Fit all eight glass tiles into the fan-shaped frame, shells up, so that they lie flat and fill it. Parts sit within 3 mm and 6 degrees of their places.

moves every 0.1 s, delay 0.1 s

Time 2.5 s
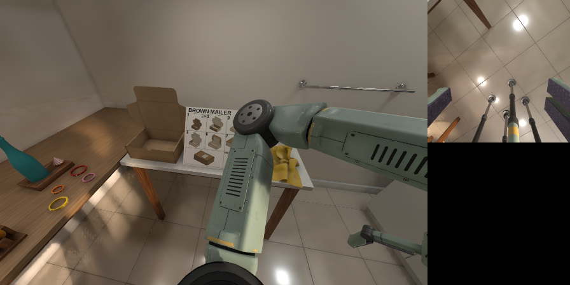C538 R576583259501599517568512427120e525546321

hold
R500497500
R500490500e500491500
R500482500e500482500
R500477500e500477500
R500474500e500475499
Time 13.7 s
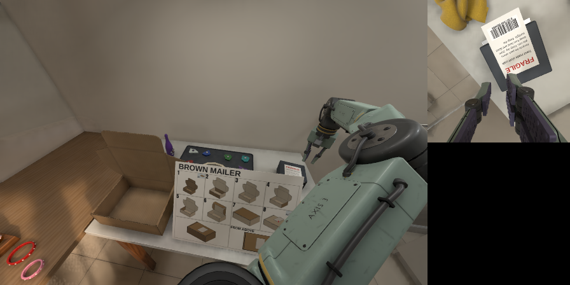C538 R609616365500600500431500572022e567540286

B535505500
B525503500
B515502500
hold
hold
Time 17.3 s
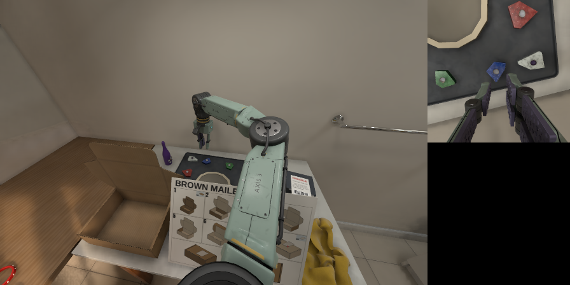C538 R480623399501600500409501543022e528559325

R465503509501497501500
R476501506501498501500
R489501503
R497502501
R500502501
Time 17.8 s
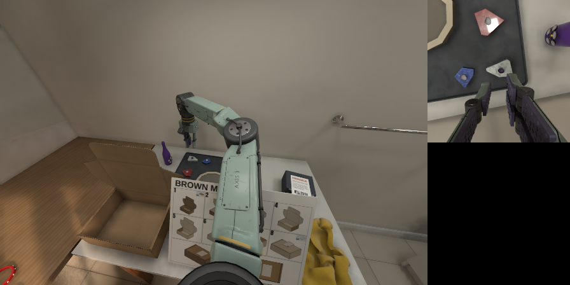C538 R467625402500600500408500539022e518562328

hold
hold
hold
Re498492498
Re494484497
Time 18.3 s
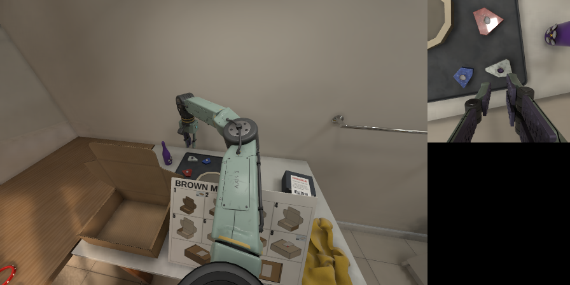C538 R467625402500600500408500539022e518561328

Re491479496
R500500499e489478496
Re488479495
R500500500e487481495
Re486482495
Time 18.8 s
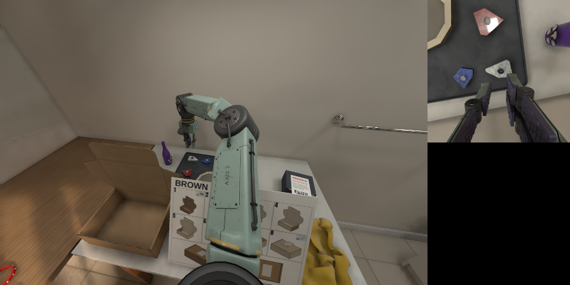C538 R467625402500600500408500539022e512550325

Re484483495
Re484485495
Re485487495
hold
hold
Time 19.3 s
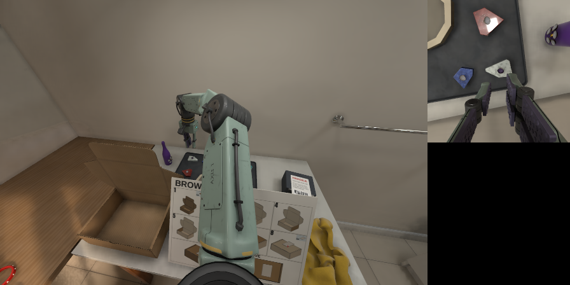C538 R467625402500600500408500539022e505543323

R501500500
hold
hold
R499510500
R498520500e504513507
